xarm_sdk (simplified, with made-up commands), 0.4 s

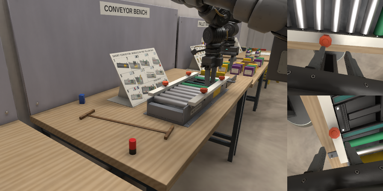R 417 -252 996, 0 -1 -100, 100 4 0, 48. L 374 44 977, 0 -6 -100, -2 -100 6, 48. Base. Camera 6 923 1214, 63 -70 -33, -74 -67 1
right.set_servo_cartesian([417.3, -251.5, 996.2, 180.0, 0.5, 92.4])
right.set_gripper_position(368)
left.set_servo_cartesian([374.3, 43.8, 977.5, 176.7, 0.2, -1.2])
left.set_gripper_position(374)
base.move(0.0, 0.0, 0.0)

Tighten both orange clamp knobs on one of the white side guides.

right.set_servo_cartesian([419.0, -228.4, 973.9, 179.9, 0.0, 117.2])
left.set_servo_cartesian([381.6, 57.7, 979.2, 179.1, 1.3, 45.1])
